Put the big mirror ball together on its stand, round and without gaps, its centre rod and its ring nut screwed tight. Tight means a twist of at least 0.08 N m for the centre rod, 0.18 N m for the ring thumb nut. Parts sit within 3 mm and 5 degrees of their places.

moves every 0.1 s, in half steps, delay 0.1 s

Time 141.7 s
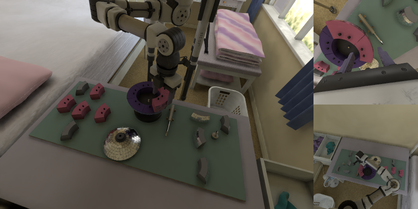C550 R511608350499600500572501430068e449553415

hold
hold
R477500510500496500500
R453500522500492500504
R426496532500488500500
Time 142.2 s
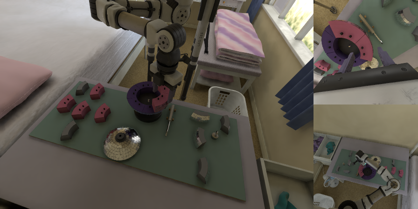C550 R510606351499600500573501431068e448552416

R413492537500484500500
R405490540500482500500
R406492542500482500500
R406494542500482500500
R408496544502482500500
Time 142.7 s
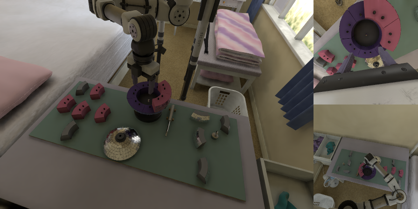C550 R489605360499600500581500441072e441554436

R408496546502482500500
R408496547500482500500
R408506545500482500500
R410518545500484500500
R414534543500486500500
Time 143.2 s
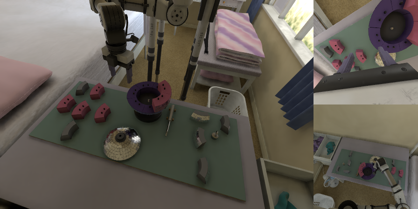C550 R466604371500600500589500455072e438556457

R416544542500488500500
R419552538500488502500e504536552
R419554538500488502500
R421556535500488502500
R421556537500488500500
